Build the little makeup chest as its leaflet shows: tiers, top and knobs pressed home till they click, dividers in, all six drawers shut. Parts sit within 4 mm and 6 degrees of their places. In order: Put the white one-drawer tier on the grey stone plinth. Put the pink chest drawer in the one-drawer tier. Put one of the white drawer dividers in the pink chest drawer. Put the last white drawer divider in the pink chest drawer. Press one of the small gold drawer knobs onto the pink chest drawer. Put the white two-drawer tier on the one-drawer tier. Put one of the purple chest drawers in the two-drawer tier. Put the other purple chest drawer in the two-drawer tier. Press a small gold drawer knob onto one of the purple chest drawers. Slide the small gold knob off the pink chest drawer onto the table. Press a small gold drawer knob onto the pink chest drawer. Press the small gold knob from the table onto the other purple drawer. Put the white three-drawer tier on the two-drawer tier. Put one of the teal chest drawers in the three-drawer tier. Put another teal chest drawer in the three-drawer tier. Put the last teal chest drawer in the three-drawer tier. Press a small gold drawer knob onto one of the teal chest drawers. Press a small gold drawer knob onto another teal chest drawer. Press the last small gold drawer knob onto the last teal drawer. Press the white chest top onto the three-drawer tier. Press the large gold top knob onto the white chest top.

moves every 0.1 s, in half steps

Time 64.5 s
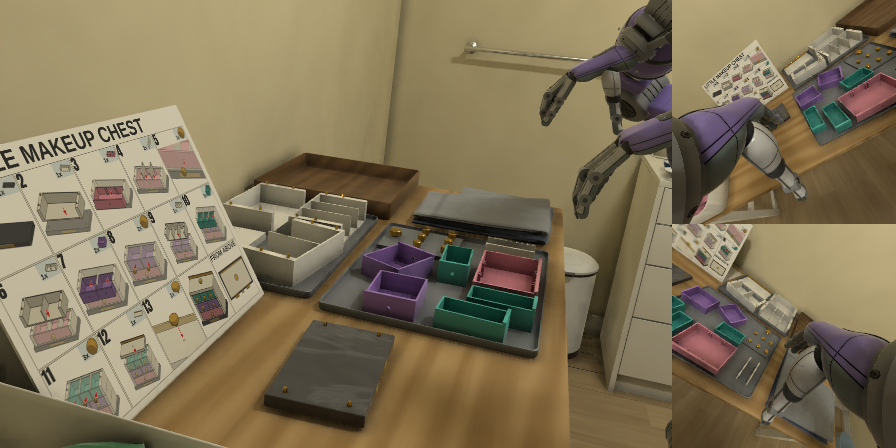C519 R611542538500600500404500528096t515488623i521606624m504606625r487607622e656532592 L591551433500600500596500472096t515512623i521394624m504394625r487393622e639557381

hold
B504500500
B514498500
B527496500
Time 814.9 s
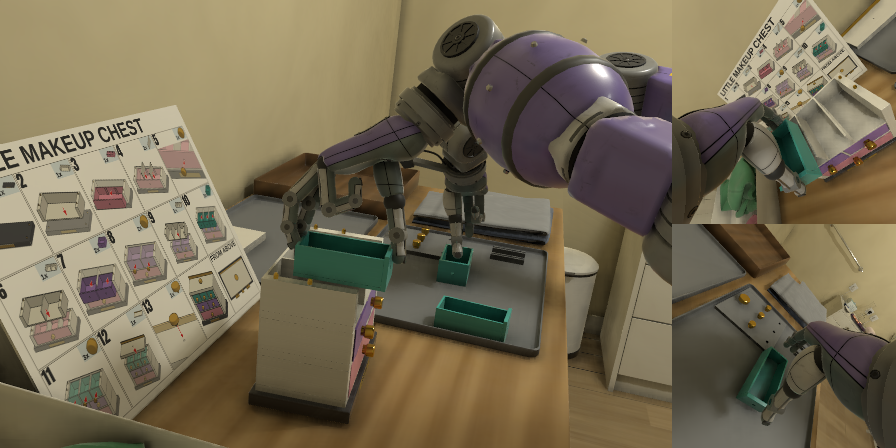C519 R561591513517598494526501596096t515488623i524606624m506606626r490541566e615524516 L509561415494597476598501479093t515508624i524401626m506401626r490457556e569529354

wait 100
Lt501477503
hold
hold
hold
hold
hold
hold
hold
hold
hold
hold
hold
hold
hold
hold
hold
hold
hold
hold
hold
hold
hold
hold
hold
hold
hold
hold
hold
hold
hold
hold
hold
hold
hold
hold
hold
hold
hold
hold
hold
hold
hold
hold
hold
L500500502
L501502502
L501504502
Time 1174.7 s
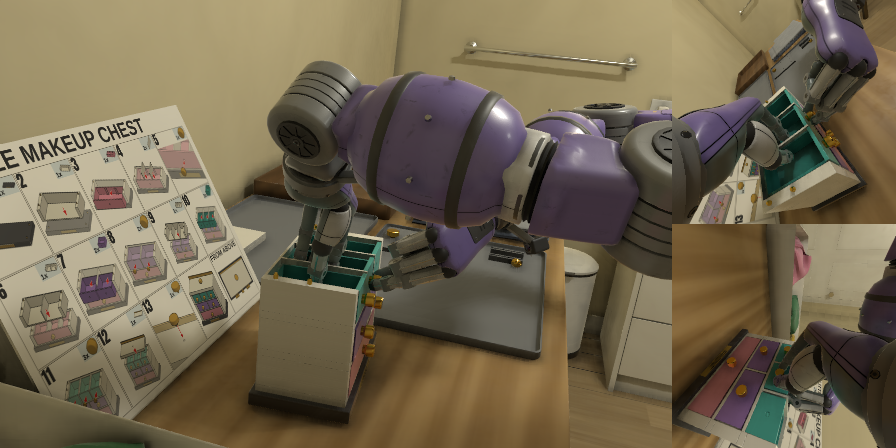C519 R521574425418555518479500402004t515533624i516559626m507545563r490543556e606541501 L503573422488599503478500402006t514465624i522444626m503444627r487444622e567531373

Rt500499500i500502500 Lt500502500i500499500m500498500r500498500
Rt501498500i500502500 Li500498499m500498499r500497500
Rt501497500i500503500 Lt499503500i500498500m500497500r500497500
Rt500491500i499509500m500499504r500498504 Lt500508500i500490499m500491499r500491500
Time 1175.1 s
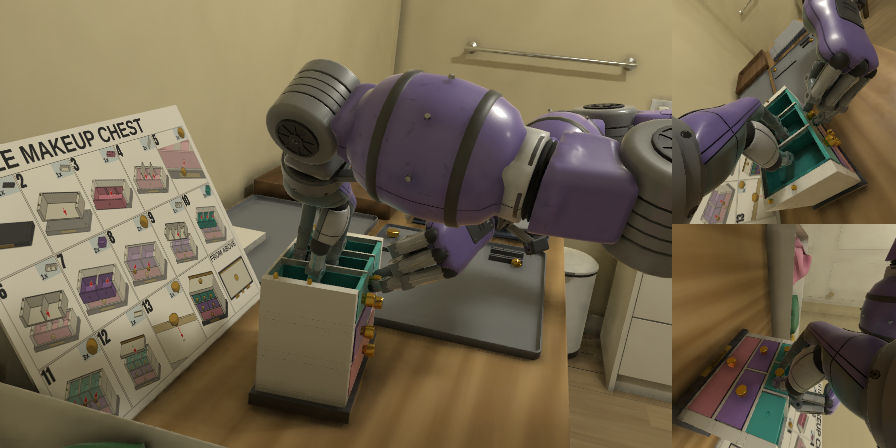C519 R521574425418555518479500402008t516531624i516562626m507545563r490543556e605541501 L503573422488599503479500402012t514468624i522441626m503440626r487440622e567531373

Rt499493500i499507499r500499505 Lt501506500
Rt499496500m500499508r500499505 Li499494499
Rr500499506 Li499498500
Rt500503500i500497500m499500507r500498506
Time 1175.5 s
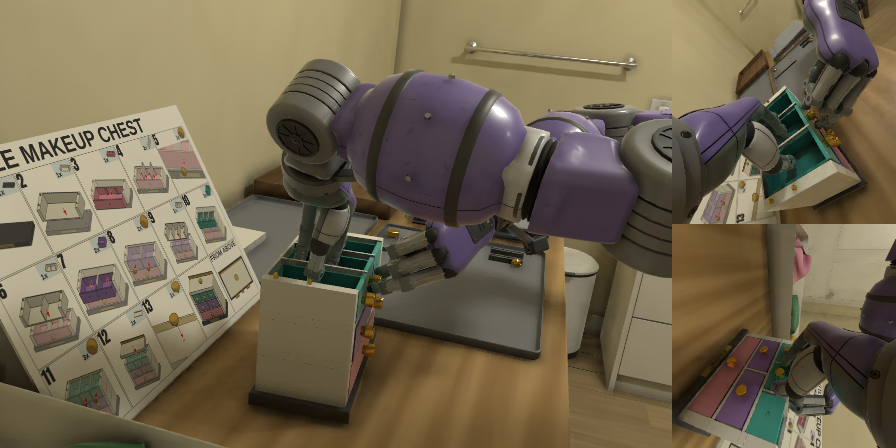C519 R521574425418555518479500402016t515525624i515569625m507543571r490541563e606541501 L503573422488599503478500402025t515473624i521433625m503433625r487433622e567531373

R506500499t501510498i501492498m499500503r500499503
R513500499t500503500i500498500m500500502r500500502 Li500501500
R519500498t501507499i501494499r500501500 Lm501501500
R521498497t501515495i502485495m500501498r500500498
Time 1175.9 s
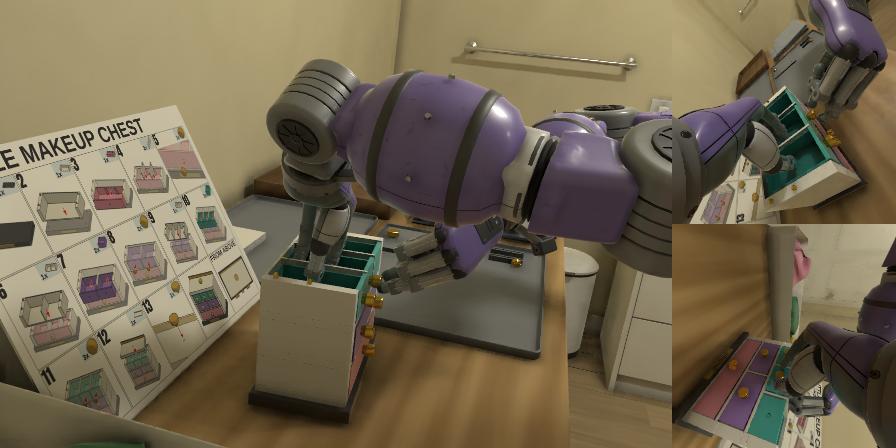C519 R524574424418555518479500402005t516533624i516562624m506543574r490541566e606542502 L503573422488599503478500402024t515473624i521434625m504433625r487433622e567531373

R526500504497502497500t500497501i500501501m500501501r500499500
R529500515494506492500i499507502m500500501r500500501
R536500529489510487500t499489503
R540498542486514482500e525492541
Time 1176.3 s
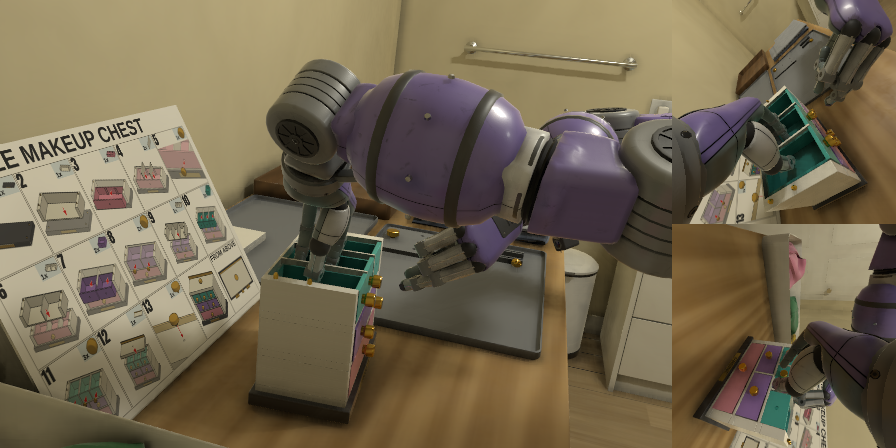C519 R531574428423561518473495404010t515529625i515565625m506544574r490540566e609543506 L503573422488599503478500402024t515473624i521434625m504434625r487433622e567531373

R543496555483518478500
R543494561481518475500
R542498565481518475500
R544500574481518475500
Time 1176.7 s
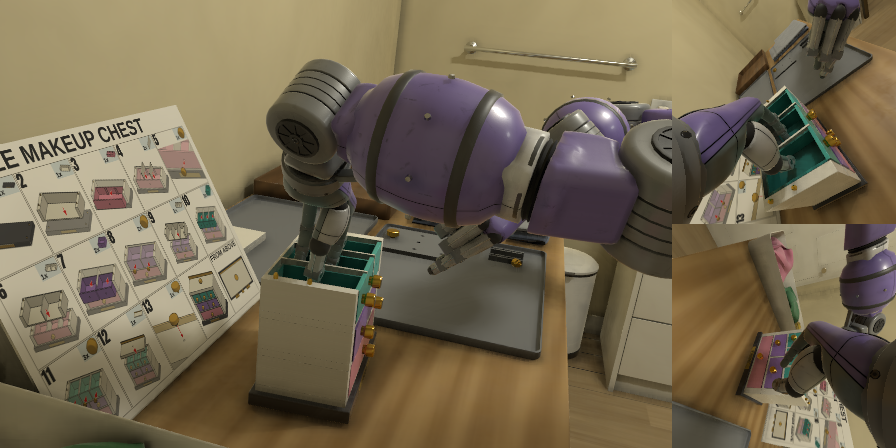C519 R541574442438576518459488409011t515528625i515565625m506543574r490541566e618541517 L503573422488599503478500402024t515473624i521434625m504434625r487433622e567531373

R546504578481518475500 L502494500
R548506585481518475500 L502486500
R547508589481518477500e575484556 L500476500
R550512596481518477500 L500472500
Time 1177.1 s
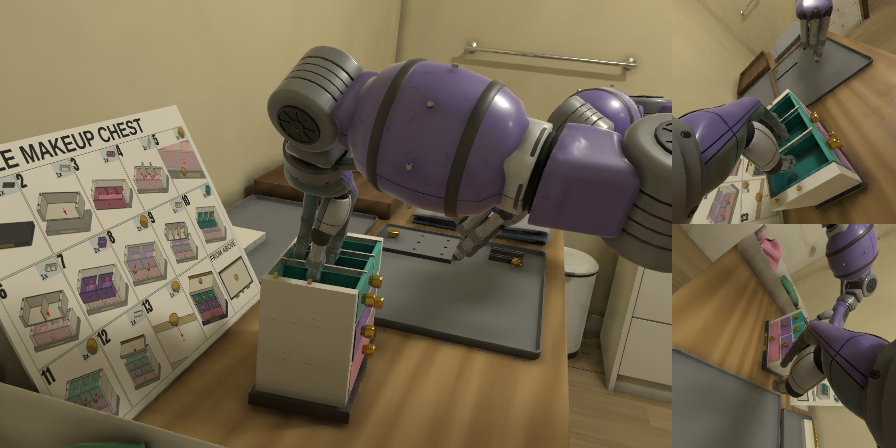C519 R552576460454588513445484418011t515528625i515565625m506543574r490541566e632539529 L503570422488599503479500402024t515473624i521434625m504434625r487433622e567530372

R550514596483518476500 L502470500
R548514593483516476500 L499470504
R547512591481516475500 L501478513
R548510593481518477500 L505486524
